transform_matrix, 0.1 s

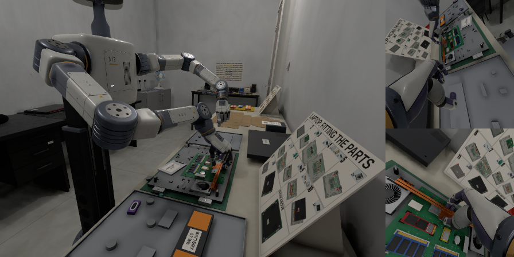R 573 7 22, -6 1 -100, 100 1 -6, 24, tips 15 26 125, 23 64 125, 6 64 125, -10 43 56, -22 42 51. L 495 323 91, 0 0 -100, -27 96 0, 34, tips 15 -13 109, 15 -80 110, 6 -44 75, -10 -40 66, -21 -39 60. Base. Camera 693 -665 380, -32 90 -30, 94 34 3
right matrix: -0.008 0.998 -0.062 0.573 1.000 0.009 0.013 0.007 0.014 -0.061 -0.998 0.022; gripper: 0.024; thumb: 0.015 0.026 0.125; index: 0.023 0.064 0.125; middle: 0.006 0.064 0.125; ring: -0.010 0.043 0.056; little: -0.022 0.042 0.051
left matrix: -0.962 -0.274 -0.001 0.495 -0.274 0.962 0.000 0.323 0.001 0.000 -1.000 0.091; gripper: 0.034; thumb: 0.015 -0.013 0.109; index: 0.015 -0.080 0.110; middle: 0.006 -0.044 0.075; ring: -0.010 -0.040 0.066; little: -0.021 -0.039 0.060
base: 0.000 0.000 0.000

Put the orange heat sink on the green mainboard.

right matrix: -0.008 0.998 -0.061 0.573 1.000 0.009 0.013 0.006 0.013 -0.061 -0.998 0.021; gripper: 0.009; thumb: 0.016 0.040 0.121; index: 0.023 0.060 0.124; middle: 0.006 0.058 0.123; ring: -0.011 0.043 0.055; little: -0.021 0.041 0.052
left matrix: -0.962 -0.274 0.000 0.495 -0.274 0.962 0.000 0.323 0.000 0.001 -1.000 0.091; gripper: 0.033
